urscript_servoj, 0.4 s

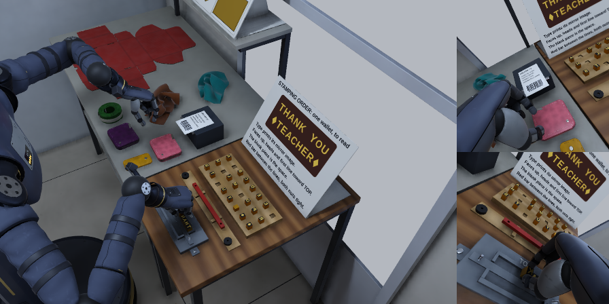R joints 40 61 -47 129 41 -76 51, 483 -229 51, 4 1 -100, 99 13 4, 3, tips 15 34 124, 16 58 125, 7 45 63, -10 43 56, -22 42 51. L joints 74 42 -68 129 50 -92 90, 483 92 142, 3 -24 -97, -99 -13 0, 11, tips 15 -28 124, 15 -65 125, 6 -44 74, -10 -40 66, -22 -39 59. Torso joints 630. Camera 346 -934 1061, 26 63 -73, 92 -38 0
servoj([0.6983, 1.0590, -0.8140, 2.2502, 0.7146, -1.3234, 0.8834]) # right
rq_move(246) # right
set_thumb([0.015, 0.034, 0.124]) # right
set_index([0.016, 0.058, 0.125]) # right
set_middle([0.007, 0.045, 0.063]) # right
set_ring([-0.010, 0.043, 0.056]) # right
set_little([-0.022, 0.042, 0.051]) # right
servoj([1.2880, 0.7387, -1.1922, 2.2449, 0.8692, -1.6078, 1.5668]) # left
rq_move(226) # left
set_thumb([0.015, -0.028, 0.124]) # left
set_index([0.015, -0.065, 0.125]) # left
set_middle([0.006, -0.044, 0.074]) # left
set_ring([-0.010, -0.040, 0.066]) # left
set_little([-0.022, -0.039, 0.059]) # left
set_torso([0.630])

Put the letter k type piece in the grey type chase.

servoj([0.6937, 1.0568, -0.8151, 2.2521, 0.7040, -1.3304, 0.8972]) # right
rq_move(255) # right
set_thumb([0.016, 0.045, 0.120]) # right
set_index([0.018, 0.046, 0.121]) # right
set_ring([-0.010, 0.042, 0.056]) # right
set_little([-0.021, 0.041, 0.052]) # right
rq_move(225) # left
set_little([-0.021, -0.039, 0.060]) # left
